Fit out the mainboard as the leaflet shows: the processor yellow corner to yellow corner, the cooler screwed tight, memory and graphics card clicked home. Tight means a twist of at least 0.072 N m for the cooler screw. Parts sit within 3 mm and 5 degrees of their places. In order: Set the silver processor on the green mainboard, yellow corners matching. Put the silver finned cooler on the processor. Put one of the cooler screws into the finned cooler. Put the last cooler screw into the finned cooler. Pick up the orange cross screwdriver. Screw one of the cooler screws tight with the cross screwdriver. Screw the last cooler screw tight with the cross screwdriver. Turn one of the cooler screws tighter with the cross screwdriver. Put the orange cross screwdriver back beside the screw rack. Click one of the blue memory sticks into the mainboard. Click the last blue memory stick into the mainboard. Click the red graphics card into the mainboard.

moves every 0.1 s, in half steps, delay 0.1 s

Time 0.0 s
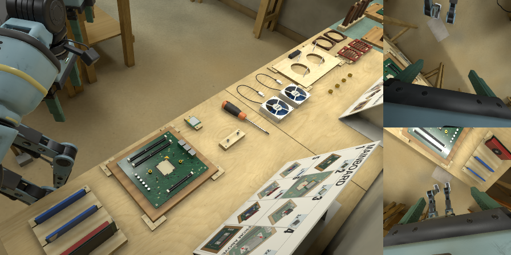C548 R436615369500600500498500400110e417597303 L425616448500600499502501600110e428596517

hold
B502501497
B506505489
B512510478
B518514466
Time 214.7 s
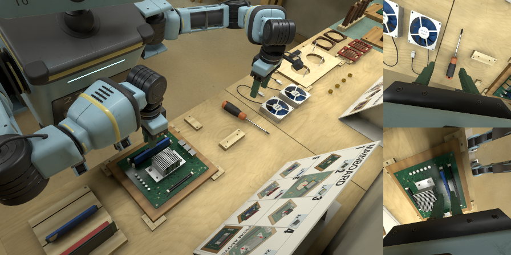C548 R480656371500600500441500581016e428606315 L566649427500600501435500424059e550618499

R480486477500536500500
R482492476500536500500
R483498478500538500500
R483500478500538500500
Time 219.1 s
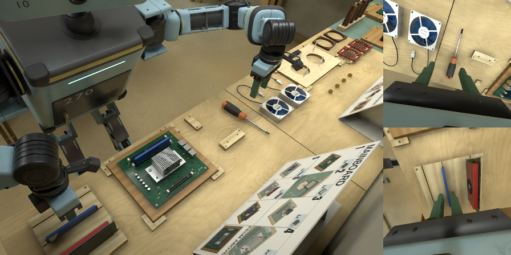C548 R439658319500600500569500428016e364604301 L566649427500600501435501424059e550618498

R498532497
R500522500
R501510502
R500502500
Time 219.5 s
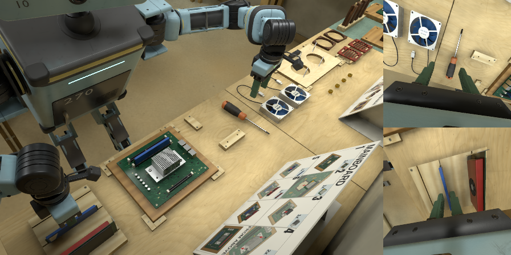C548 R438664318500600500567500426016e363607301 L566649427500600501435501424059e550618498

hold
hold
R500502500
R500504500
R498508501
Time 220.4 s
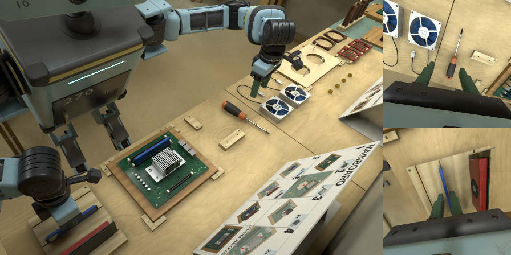C548 R438667318500600500567500426016e363608301 L566649427500600501435500424059e550618498

R502516499
R499516498
R497514499
R498510501
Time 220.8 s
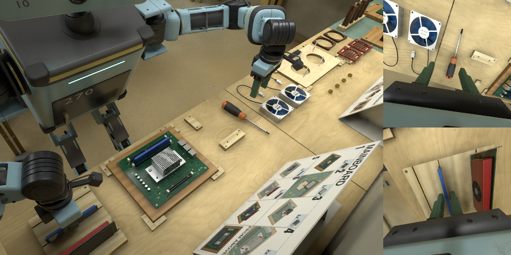C548 R438670318500600500567500426016e363610300 L566649427500600501435500424059e550618498

hold
R501502502
R501500502500500500484
hold
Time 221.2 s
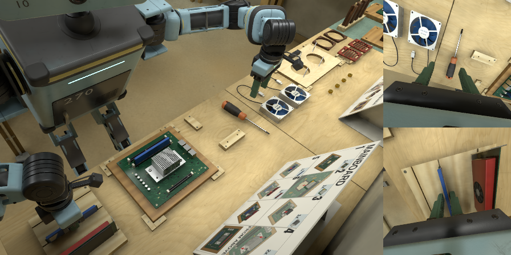C548 R438671318500600500567500426016e363610300 L566649427500600501435500424059e550618498

hold
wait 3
R500498500
R500494500
R500490500
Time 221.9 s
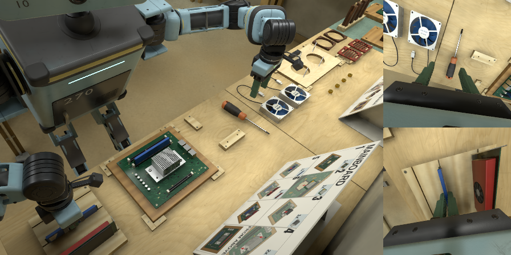C548 R438671319500600500567500426006e363610300 L566649427500600501435500424059e550618498

R500482500
R499470503
R498456504e498476504
R497446507
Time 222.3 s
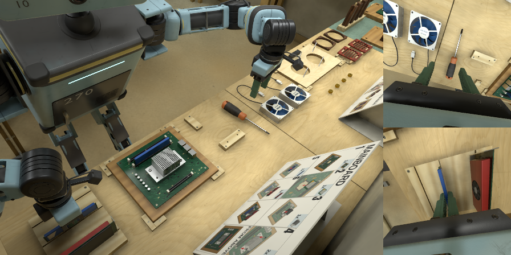C548 R438667319500600500567500426006e363609300 L566649427500600501435501424059e550618498

R498440508500498500500
R502446513501490502500
R506452520501480502500
R509464528500472500500
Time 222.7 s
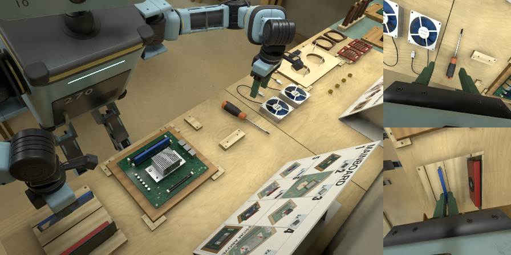C548 R438655321500600500570500428006e363603301 L566649427500600501435500424059e550618498

R508470531500466500500
R510480529500464500500
R512490526500464500500e522488500
R515498523500464500500
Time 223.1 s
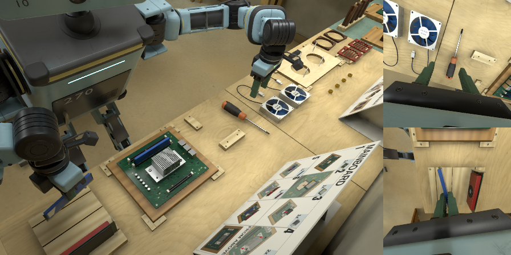C548 R440648327500600499584500447006e367600301 L566649427500600501435501424059e550618498

R517498522500464500500
R518498524500462500500
R518500524502462499500
R515500523502464499500
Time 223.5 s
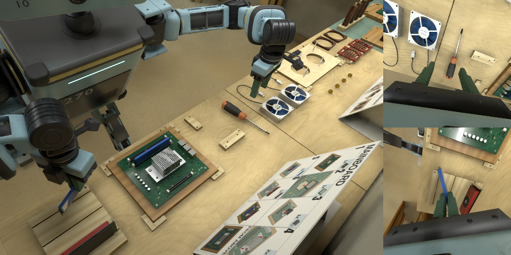C548 R443648332500600499596500472006e373599301 L566649427500600501435501424059e550618498

R515500523500464500500
R517498522500464500500
R517498522500464500500e527492501
R514498522500464500500
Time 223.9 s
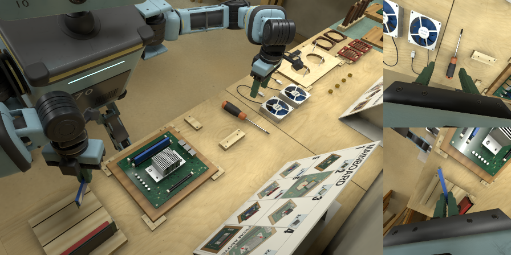C548 R447648337500600500600500499006e379599301 L566649427500600501435501424059e550618498

R515500523500462500500
R517502522500462500500
R519500521500464500500
R519500521500464500500
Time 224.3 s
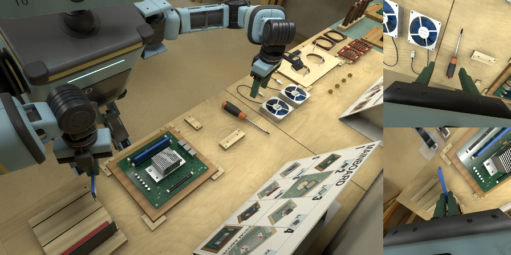C548 R450648341500600500596500527006e385598301 L566649427500600501435501424059e550618499

R517500522500464500500
R515500523500464500500
R514500524502464499500
R514500524502462499500e526496507
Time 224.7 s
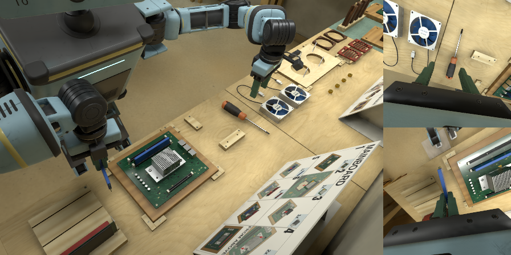C548 R454648346500600499586501552006e392599302 L566649427500600501435501424059e550618499

R517500525500462500500
R518500524500464500500
R518504524500464500500
R518504524500464500500
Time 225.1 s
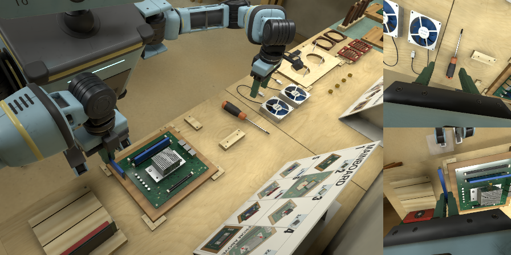C548 R457648351500600500568500573006e398598303 L566649427500600501435501424059e550618499

R519504526500464500500
R518504524500464500500
R517502522500462500500
R515502523502462499500
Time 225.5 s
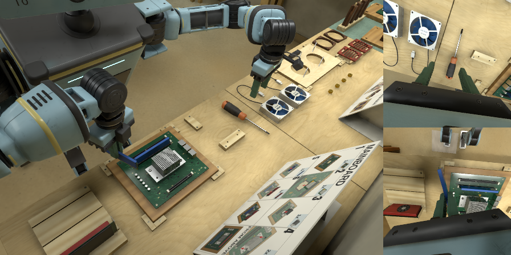C548 R461649357500600500546500589006e405600305 L566649427500600501435501424059e550618499

R515504523502464499500
R517504525499464498500
R517502525499464498500
R519504526500462500500
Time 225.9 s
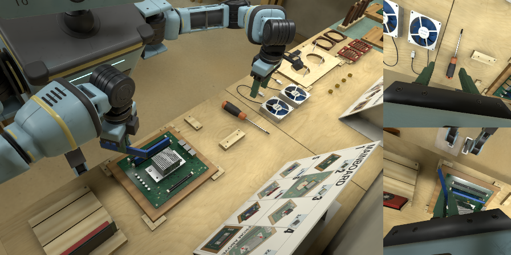C548 R465649361500600500520500598006e411601307 L566649427500600501435501424059e550618499

R521504524500462500500e532500515
R519504526500464500500 Le500502500
R519504526500464500500
R517506525500464500500
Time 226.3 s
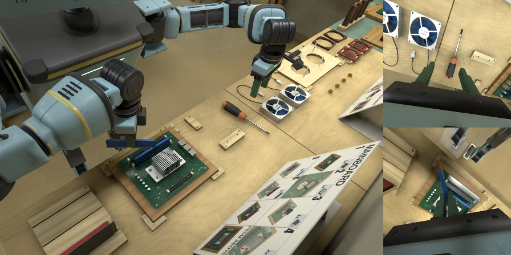C548 R469650367501600500492500600006e418602310 L566649427500600500435500424059e550617499

R518500524500464500500
R517504522500462500500
R519504521500462500500e524500515
R519508521500464500500
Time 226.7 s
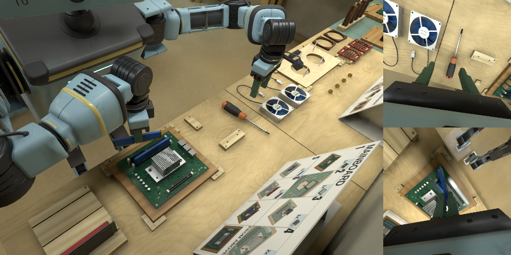C548 R473651372500600500465500594006e424604313 L566649427500600501435501424059e550618499

R519514521500464500500
R518522519502466499500
R515528519502470499500
R509530513500478500500
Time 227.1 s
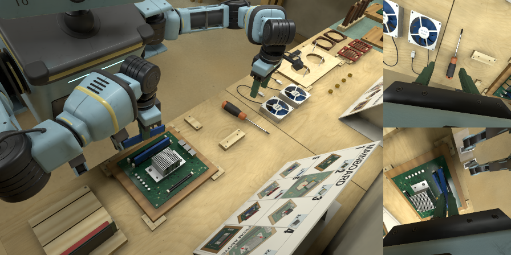C548 R477654376500600500441500581006e429606316 L566649427500600501435501424059e550618499

R504532507500488500500
R500530500
R497526499
R497516499500500500500
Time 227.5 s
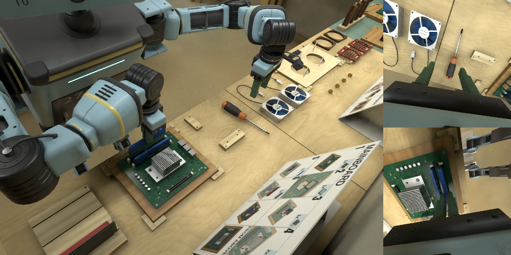C548 R478661378500600500433500574006e431610317 L566649427500600501435500424059e550618499

R500510500
R500504500
hold
hold
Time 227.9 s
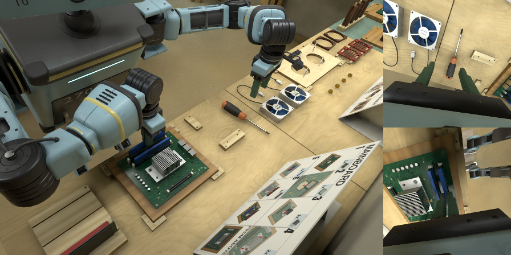C548 R478663378500600500433500574006e431611317 L566649427500600501435500424059e550618499

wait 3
R500502500
R500504500500498500500
R500504500
R500504500
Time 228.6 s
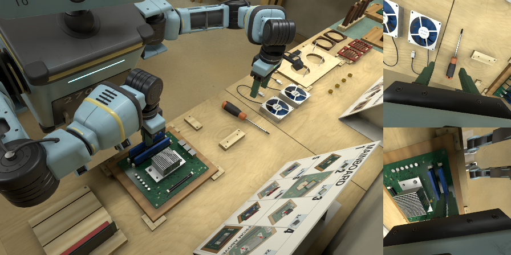C548 R478664378500600500432500573006e431612317 L566649427500600501435500424059e550618499

R500506500
R500506500
R500506500
R500506500
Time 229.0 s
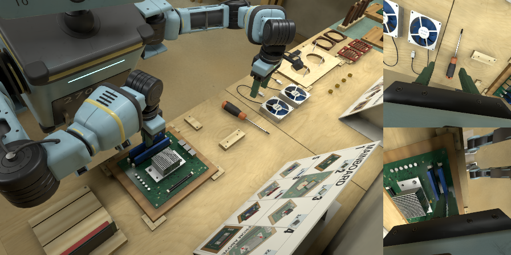C548 R478665378500600500432500573006e431612317 L566649427500600501435500424059e550618499

R501506502
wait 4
R500504500
R500506500
hold
R500508500
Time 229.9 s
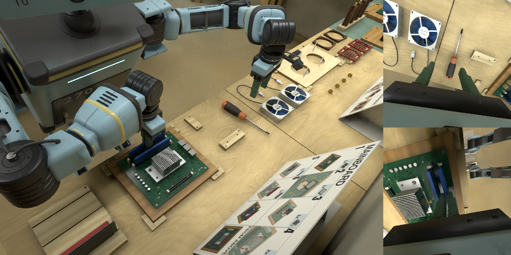C548 R478665378500600500432500573006e431612317 L566649427500600501435500424059e550618499

hold
R500508500
hold
R501510502
hold
R501512502
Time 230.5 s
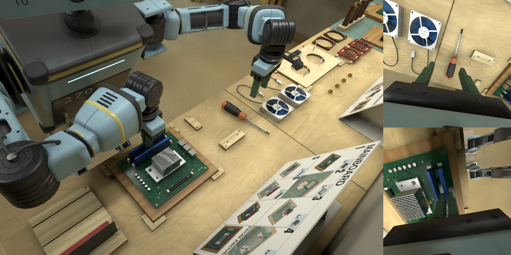C548 R478666378500600500432500573006e431613317 L566649427500600501435500424059e550618499

hold
R502514499
R502514499
R502516499
R502516499
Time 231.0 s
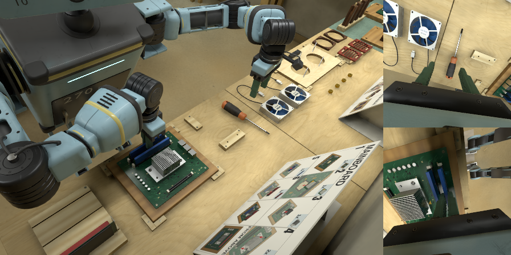C548 R478667378500600500432500573006e431613317 L566649427500600501435501424059e550618499

R502514499
R502514499
hold
R501514502
hold
R500516500
hold
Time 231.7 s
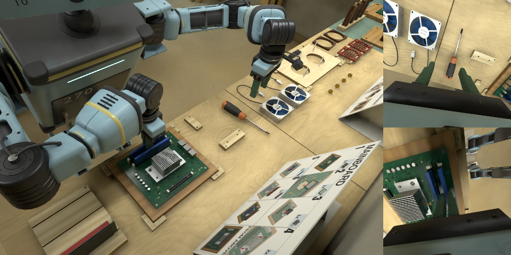C548 R478667378500600500432500573006e432614317 L566649427500600501435501424059e550618499

hold
hold
R499516498
R499518498
hold
R499520498
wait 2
R500520500
hold
R500516500
R500514500
R500510500
R500506500
R500502500
R500498500
R500496500
R500494500
